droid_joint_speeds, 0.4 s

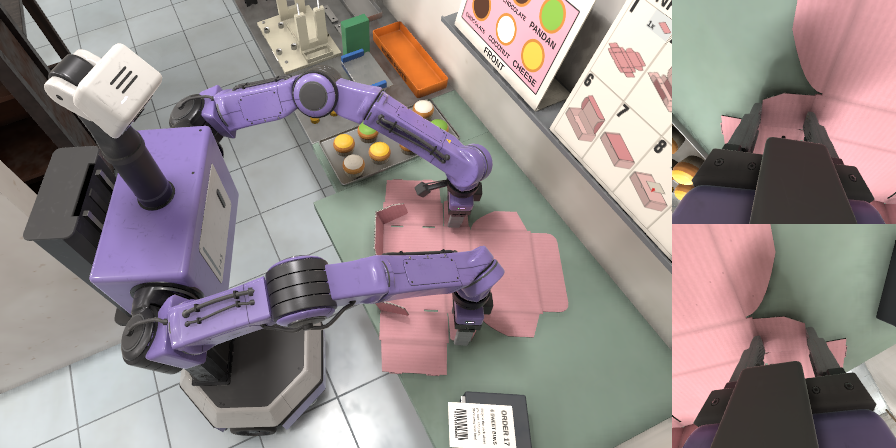R joints 123 -2 16 65 -1 -73 47, 615 -165 24, -1 -12 -99, -9 -99 12, 61. L joints 112 0 34 51 -16 -85 49, 642 121 23, 1 12 -99, -9 -99 -12, 61. Torso joints 680. Base. Camera 424 -507 1018, -6 52 -85, 100 -2 -8

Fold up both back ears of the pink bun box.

[-0.06, -0.23, -0.06, -0.26, 0.08, -0.38, 0.25, 0.36, -0.04, -0.28, -0.10, -0.26, 0.07, -0.35, 0.23, 0.36, 0.000, 0.000, 0.000, 0.000]
